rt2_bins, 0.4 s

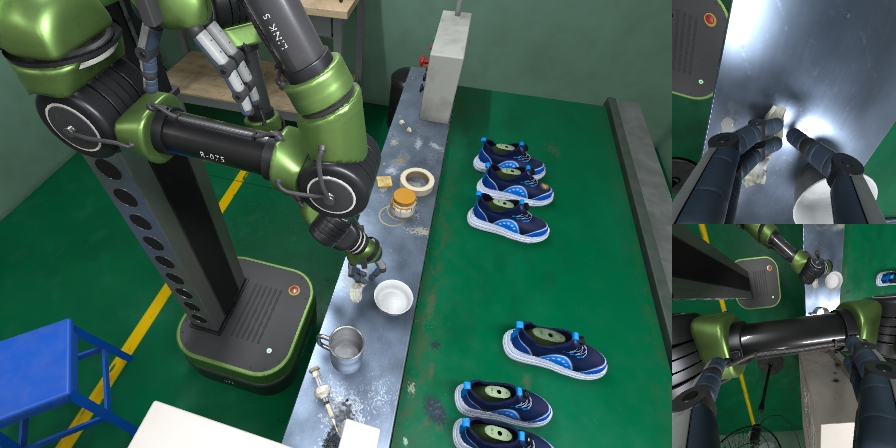R 262 -217 1399, 0 0 -100, 100 0 0, 126, tips 0 -75 146, 12 74 147, -12 74 147. L 480 -37 767, 12 3 -99, 96 26 13, 3, tips 0 11 145, 12 -9 146, -12 -8 146. Camera 573 -612 1680, -19 61 -77, 96 29 -1

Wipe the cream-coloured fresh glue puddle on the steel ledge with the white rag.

0 128 128 128 128 128 128 0 128 128 128 128 128 128 128 128 128 127 122 128 127 128 128 244 128 128 128 128 128 128 128 127 128
